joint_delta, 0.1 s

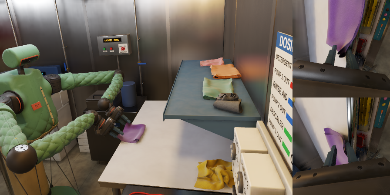R joints 81 40 -94 128 -151 76 -7, 716 -24 934, 74 18 -64, -63 -15 -77, 27. L joints 83 51 -97 133 25 -77 -3, 705 138 936, 78 -7 -62, -61 6 -79, 27. Torso joints 629. Base. Camera 1286 -1214 1646, -29 89 -34, 96 28 -8

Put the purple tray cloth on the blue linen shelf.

R497501498500496499501493 L496499499500495500502493 B500500500
